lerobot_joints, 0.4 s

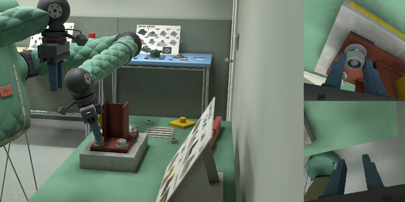R joints 125 71 -99 103 -73 111 26, 658 -520 335, 0 0 -100, 14 -99 0, 28. L joints 104 1 -97 97 -94 90 -60, 669 -259 103, 29 12 -95, -41 91 -1, 30. Torso joints 551. Camera 1267 -1611 602, -28 93 -24, 96 29 2
{"right_j1.pos": 125.4, "right_j2.pos": 71.0, "right_j3.pos": -98.6, "right_j4.pos": 102.7, "right_j5.pos": -73.2, "right_j6.pos": 111.3, "right_j7.pos": 25.8, "right_grip.pos": 25, "left_j1.pos": 104.2, "left_j2.pos": 1.3, "left_j3.pos": -96.9, "left_j4.pos": 97.2, "left_j5.pos": -93.6, "left_j6.pos": 90.3, "left_j7.pos": -60.3, "left_grip.pos": 27, "t1.pos": 550.9}

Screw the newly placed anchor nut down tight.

{"right_j1.pos": 125.4, "right_j2.pos": 71.0, "right_j3.pos": -98.6, "right_j4.pos": 102.7, "right_j5.pos": -73.2, "right_j6.pos": 111.3, "right_j7.pos": 25.8, "right_grip.pos": 25, "left_j1.pos": 104.2, "left_j2.pos": 1.3, "left_j3.pos": -96.9, "left_j4.pos": 97.1, "left_j5.pos": -93.6, "left_j6.pos": 90.3, "left_j7.pos": -60.6, "left_grip.pos": 40, "t1.pos": 550.9}
